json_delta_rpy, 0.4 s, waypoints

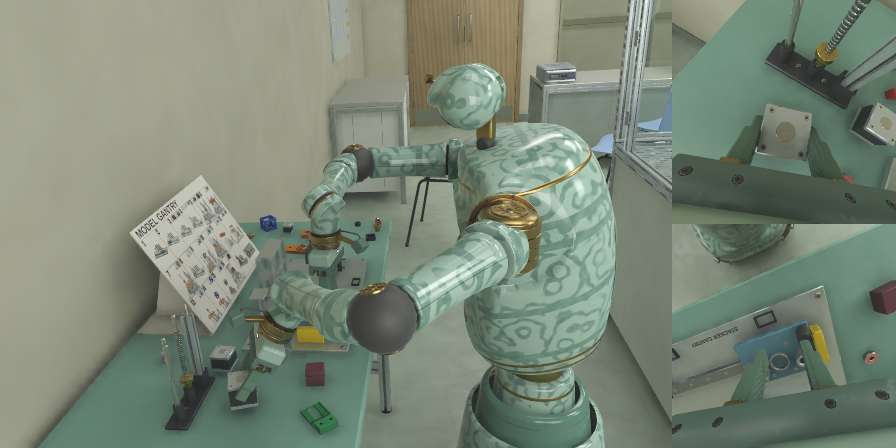R 459 65 97, 2 0 -100, 13 99 0, 40. L 591 315 43, 55 18 -82, 32 -95 0, 50. Base. Camera 234 1140 704, 17 -91 -37, -99 -15 -8

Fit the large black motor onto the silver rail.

{"right": {"position": {"x": -5.8, "y": -102.7, "z": 6.9}, "rotation": {"roll": -0.4, "pitch": -1.4, "yaw": -24.7}}, "left": {"position": {"x": -12.7, "y": -92.2, "z": 32.0}, "rotation": {"roll": 0.6, "pitch": -0.2, "yaw": -16.8}, "grip": 0.36}}
